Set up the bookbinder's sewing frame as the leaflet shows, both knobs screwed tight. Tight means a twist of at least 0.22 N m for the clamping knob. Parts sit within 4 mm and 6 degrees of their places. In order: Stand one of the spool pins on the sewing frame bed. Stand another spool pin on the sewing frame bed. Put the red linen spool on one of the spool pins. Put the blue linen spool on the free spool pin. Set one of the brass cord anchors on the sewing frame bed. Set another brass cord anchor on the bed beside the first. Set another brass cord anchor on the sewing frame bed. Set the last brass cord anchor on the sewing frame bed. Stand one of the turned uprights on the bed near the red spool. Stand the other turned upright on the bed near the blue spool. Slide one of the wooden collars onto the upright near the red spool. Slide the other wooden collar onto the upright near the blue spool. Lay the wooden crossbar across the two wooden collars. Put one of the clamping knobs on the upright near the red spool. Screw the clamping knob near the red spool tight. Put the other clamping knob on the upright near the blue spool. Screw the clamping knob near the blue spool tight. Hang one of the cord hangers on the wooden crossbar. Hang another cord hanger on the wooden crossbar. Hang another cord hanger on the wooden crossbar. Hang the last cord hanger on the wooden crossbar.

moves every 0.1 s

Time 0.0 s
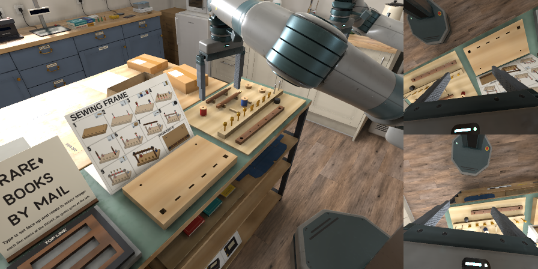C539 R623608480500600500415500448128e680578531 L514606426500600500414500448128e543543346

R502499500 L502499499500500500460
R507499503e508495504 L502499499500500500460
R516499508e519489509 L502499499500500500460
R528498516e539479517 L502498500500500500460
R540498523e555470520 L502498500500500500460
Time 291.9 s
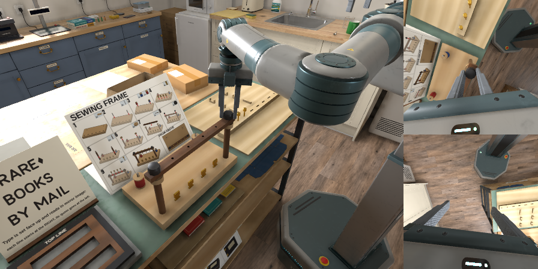C539 R685572562500600500415500448128e764532575 L521623416500600500598500479033e551556336

L501499500500545500500
L501500500500556500500
L501500500501563500500e500501499
L501500499501565500500
L501500499501566500500
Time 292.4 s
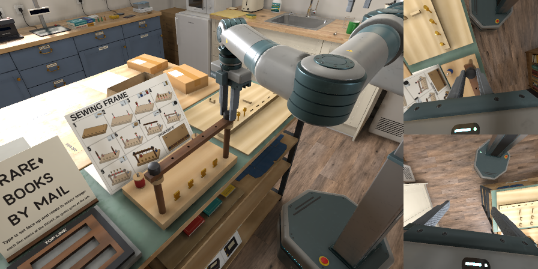C539 R685572562500600500415500448128e764532575 L521623416500600500553500415033e551556336

L501500499500566500500e499501500
L502500500500566500500
L502500500500566500500e498503501
L502500500500567500500
L502500499501567500500e500502500
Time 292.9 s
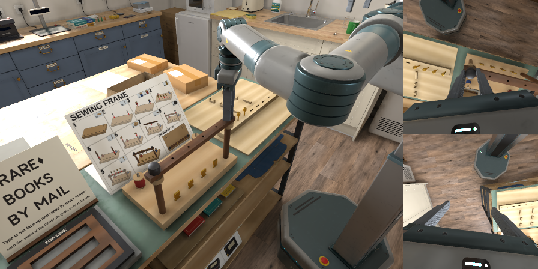C539 R685572562500600500415500448128e764532575 L521623416500600500458500409033e550557336

L501500499500566500500
L501500499500566500500e499503500
L501500499500566500500
L501500499500566500500
L501500499500566500500e499501500
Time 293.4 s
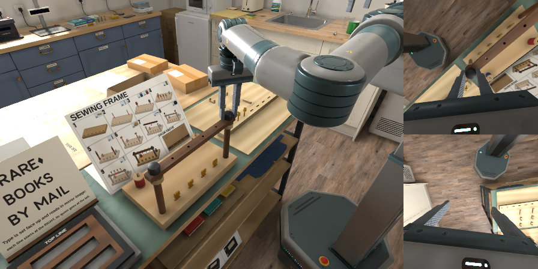C539 R685573562500600500415500448128e764532575 L521623416500600500401500485033e551557336

L501500499500566500500
L501500499500566500500
L501500499500567500500e499501500
L501500499500567500500
L501500499500566500500e499503500
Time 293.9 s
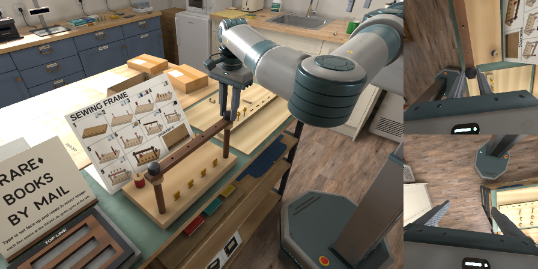C539 R685573562500600500415500448128e764532575 L521623416500600500434500575033e551557336

L501500499499566500500
L501500499499566500500e498502500
L501500499499566500500
L501500499500566500500
L501500499500566500500e498501501
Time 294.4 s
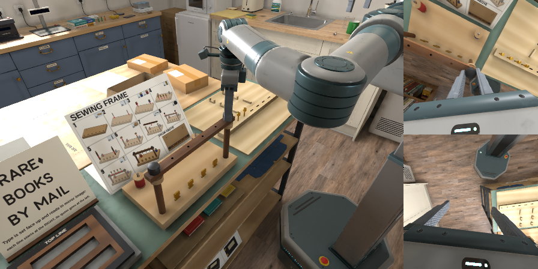C539 R685573562500600500415500448128e764532575 L521623416500600500526500597033e551557336

L501500499500565500500
L501500499500558500500
L501500499500548500500e498501501
L501500499500531501500
hold
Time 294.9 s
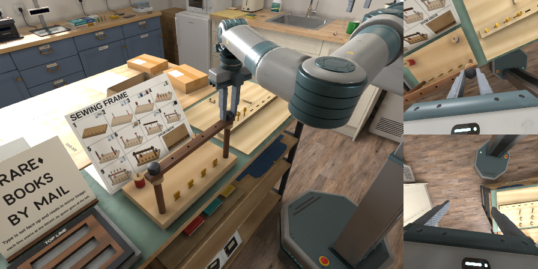C539 R685573562500600500415500448128e764532575 L521623416500600501587500549033e551557336

hold
L501499499499501500500
hold
hold
hold
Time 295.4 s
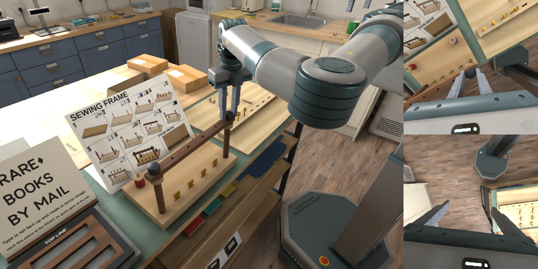C539 R685573562500600500415500448128e764532575 L521623416500600500590500545033e551558336

L501499499500500501514
L501499499500500501510
hold
hold
L501499500500492500500
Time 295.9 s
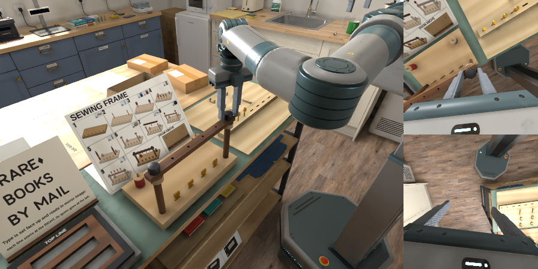C539 R685572562500600500415500448128e764532575 L521623415500600500590500545043e551558336

L501499500500479500500
L501499500500463500500e497501501
L502499500500449500500
L502499500500440500500
L502499499500436500500e498500501
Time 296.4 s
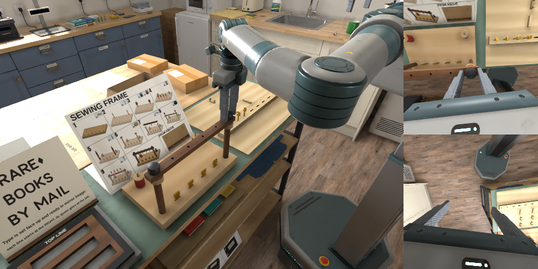C539 R685572562500600500415500448128e764532575 L521623416500600500553500585043e551557336

L501499499500434500500
L501499499500434500500e498502502
L501499500500434500500
L501499500500434500500e498501501
L501499500500434500500
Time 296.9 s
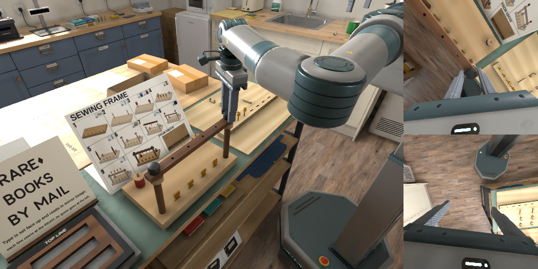C539 R685573562500600500415500448128e764532575 L521623416500600500458500591043e551557336

L501499499500434500500e498501502
L501499499500434500500
L501499499500434500500
L501499500500434500500e498500501
L502499500500434500500
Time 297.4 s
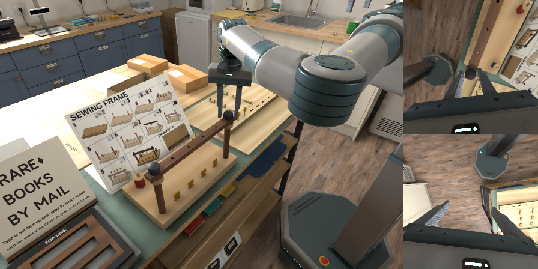C539 R685572562500600500415500448128e764532575 L521623416500600500401500515043e551557336

L502499500500434500500e498502502
L502499499500434500500
L501499499500434500500e498501502
L501499499500434500500
L501499500500434500500e498501501
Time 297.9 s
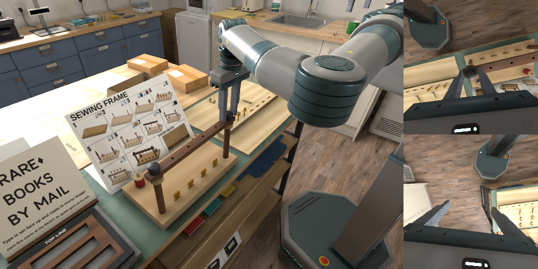C539 R685572562500600500415500448128e764532575 L521623416500600500434500425043e551557336

L501499500500434500500
L502499500500434500500
L502499499500433500500e500500499
L502499499500434500500
L501499500501434500500e500502500
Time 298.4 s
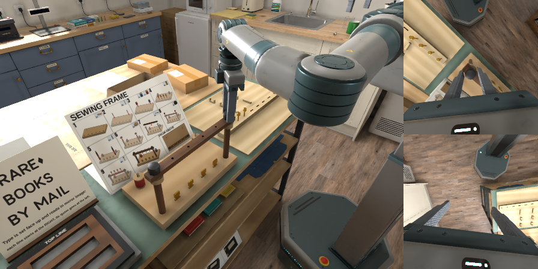C539 R685573562500600500415500448128e764532575 L521623416500600500526500404043e551557336

L501499500500434500500
L501499500500434500500e499500500
L501499500500438500500
L501499500500446500500
L501499499500460500500e500500499
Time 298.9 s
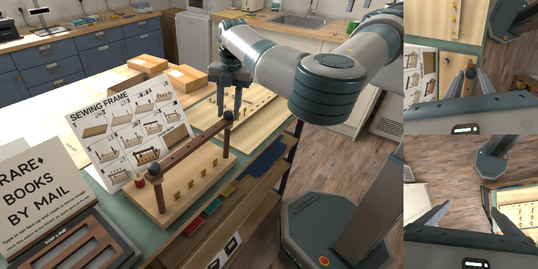C539 R685572562500600500415500448128e764532575 L521623416500600500594500465043e551556336

hold
L502499499500491501500
hold
L502499500500500500460
L501499500500500500460
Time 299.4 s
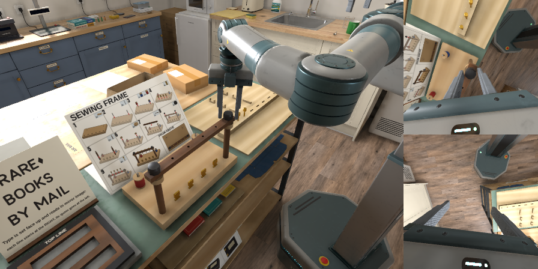C539 R685572562500600500415500448128e764532575 L521623416500600500599500484043e551556336

L501499500500500500460
L501499500500500500490
L501499500501508500490
L501499499501521500490
L501499499501537500500e500502500
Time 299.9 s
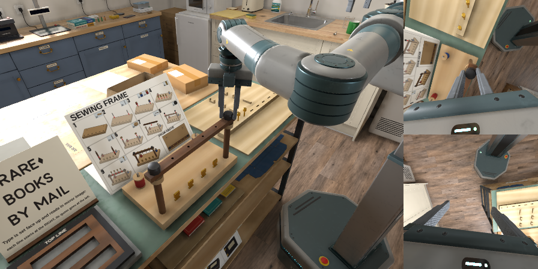C539 R685572562500600500415500448128e764532575 L521623416500600500597500475033e551556336

L502499499500551500500
L502499500500560500500e498504501
L502499500500565500500
L501499500500566500500
L501499500500566500500e498501501
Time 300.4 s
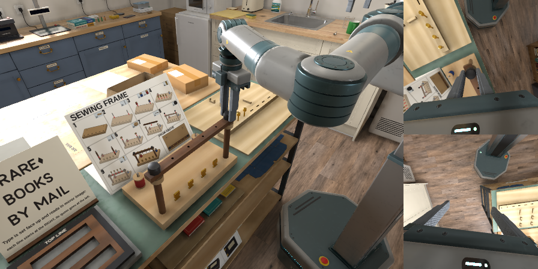C539 R685572562500600500415500448128e764532575 L521623416500600500544500410033e551556336

L502499499500566500500
L502499499500566500500
L502499499500566500500e499502500
L501499499500566499500
L501499499500566499500
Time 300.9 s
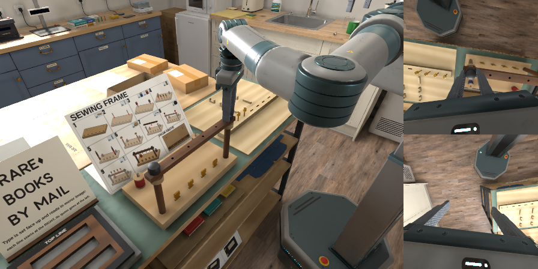C539 R685573562500600500415500448128e764532575 L521623416500600500449500414033e551557336

L501499499500566500500e498501502
L502499499500566500500
L502499499500566500500
L502499499500566500500e497501503
L501499499500566500500
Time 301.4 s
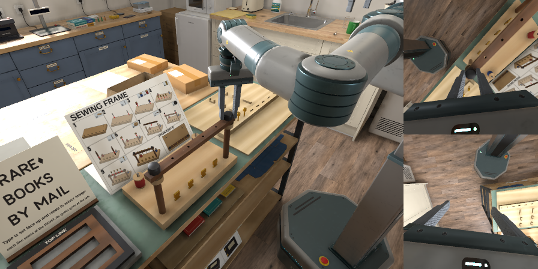C539 R685572562500600500415500448128e764532575 L521623416500600500400500495033e551557336

L501499500499566500500e497503501
L501499500499566500500
L501499500499566500500
L501499499500566500500e498501501
L502499499500566500500
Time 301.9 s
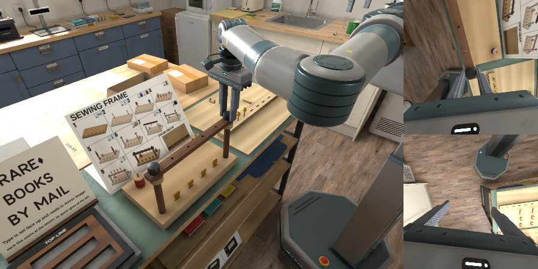C539 R685573562500600500415500448128e764532575 L521623416500600500441500581033e551557336

L502499499500566500500
L502499499500567500500e498501501
L501499499500567500500
L501500499500566500500e498503501
L501500499500566500500
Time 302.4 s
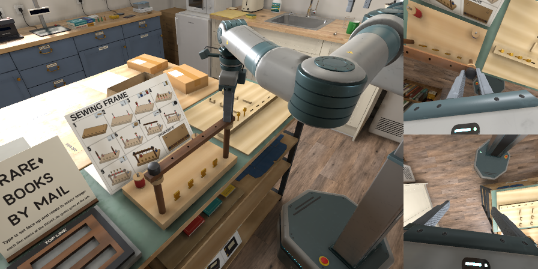C539 R685573562500600500415500448128e764532575 L521623416500600500526500597033e551557336

L501500499500561501500
L501500499500554501500e498501501
L501500500500540500500
L501500500499523500500
hold
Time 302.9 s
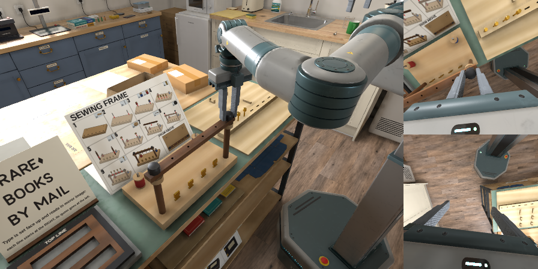C539 R685572562500600500415500448128e764532575 L521623416500600500588500547033e551557336

hold
hold
L501500499500499500514
L501500499500499500510
hold
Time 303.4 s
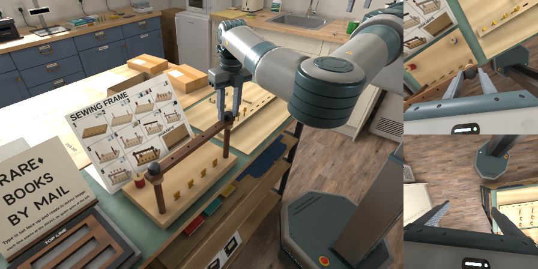C539 R685573562500600500415500448128e764532575 L521624416500600500589500545043e551557336

hold
L501498499500498501500
L502498499500486501500
L502498499500472500500
L502499500500455500500e497501502
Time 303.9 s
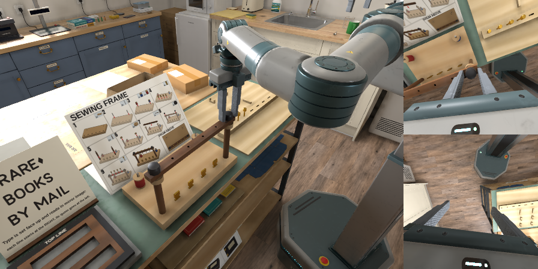C539 R685572562500600500415500448128e764532575 L521623415500600500578500562043e551557336

L501499500500444500500
L501499500500437500500
L501499499500435500500e498501501
L501499499500434500500
L501499499500434500500
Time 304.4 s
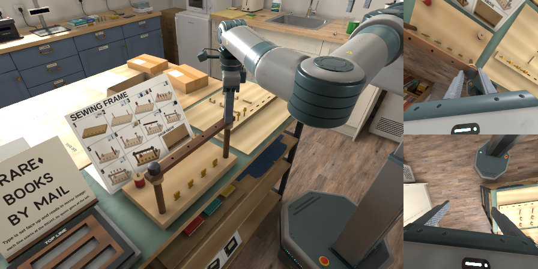C539 R685573562500600500415500448128e764532575 L521624416500600500496500600043e551557336

L501499500500434500500e498500501
L502499500500434500500
L501498500500434500500e498502502
L501498499499434500500
L501499499499433500500e497501502
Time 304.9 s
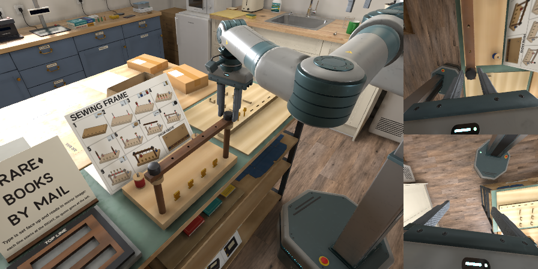C539 R685573562500600500415500448128e764533575 L521623416500600500414501551043e551557336

L501499500500434500500
L501499500500434500500e499501500
L501499499500434500500
L502499499500434500500e499501501
L502499499500434500500
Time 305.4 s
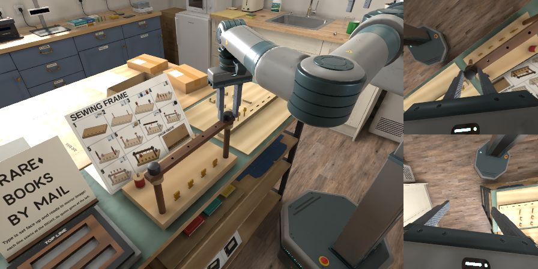C539 R685573562500600500415500448128e764532575 L521623416501600500410500456043e551557336

L502499500500434500500e499502500
L501499500500434500500
L501499500500434500500
L501499500500434500500e498499502
L502499500500434500500
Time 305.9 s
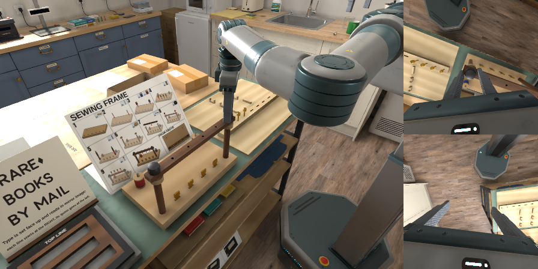C539 R685572562500600500415500448128e764532575 L521624416500600500488500401043e551556336

L502499500500434500500e498502502
L502499499500434500500
L501499499500434500500
L501499499500434500500e500499499
L501499500500435500500
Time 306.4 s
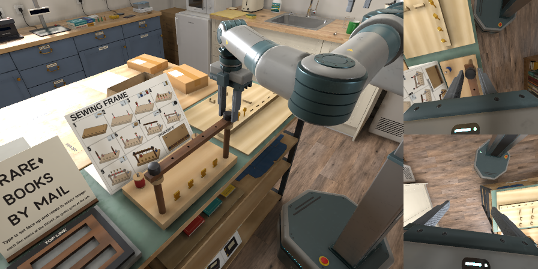C539 R685572562500600500415500448128e764532575 L521624416500600500576500435043e551556336

L501499500500442500500e499502500
L501499500500452500500
L501499500500469501500
hold
hold
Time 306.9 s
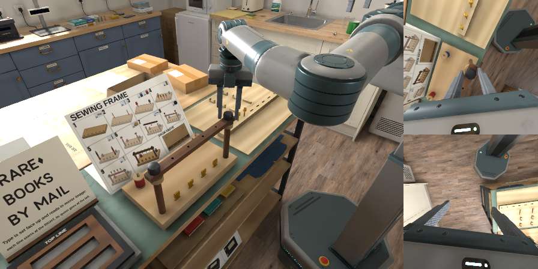C539 R685573562500600500415500448128e764532575 L521624416500600500599500484043e551556336

L502499499500499500460
L502499499500500500460
L501499499500500500460
hold
L501499499500503500500
L501499500500514500500
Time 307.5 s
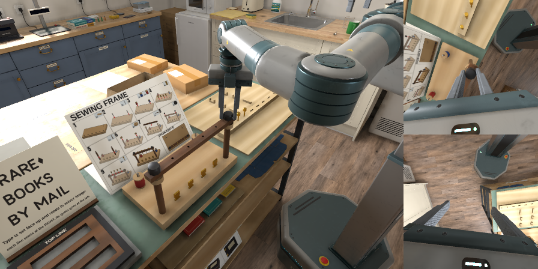C539 R685573562500600500415500448128e764532575 L521624416500600500599500484033e551556336

L502499500500529500500e499502500
L502499500500545500500
L502499500500557500500e499503500
L501499499500563500500
L502499499500566500500e499502501
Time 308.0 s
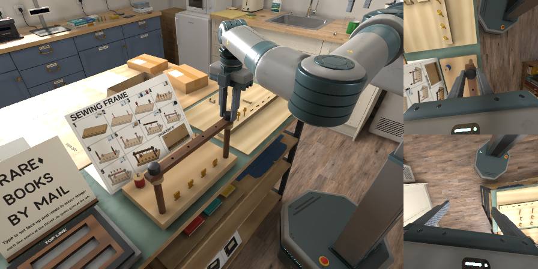C539 R685573562500600500415500448128e764532575 L521624416500600500569500427033e551557336

L502499499500566500500
L502499499500567500500e498502502
L501499499500567499500
L501499499500567499500
L501499500500566500500e497501502
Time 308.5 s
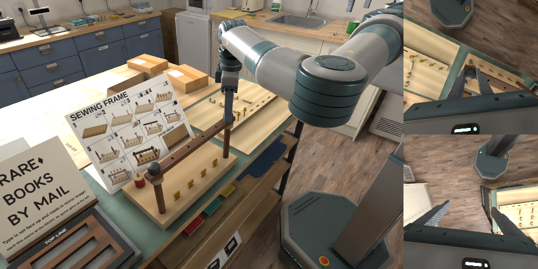C539 R685572562500600500415500448128e764532575 L521624416500600501476501403033e551557336

L502499500500566500500
L502499500500567500500e497502503
L502499500500567500500
L502499499500567500500e498502502
L502499499500567500500
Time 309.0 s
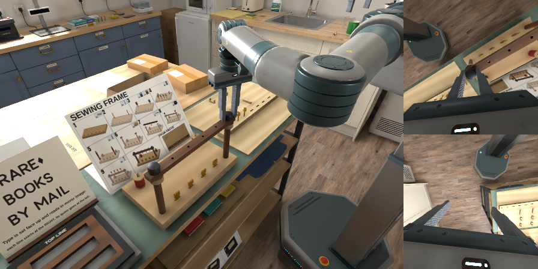C539 R685573562500600500415500448128e764532575 L521624416500600500409500458033e551557336

L501499499500567500500
L501499499500566500500e498501501
L501499499500566500500
L501499499500566500500e498503501
L502499499500567500500
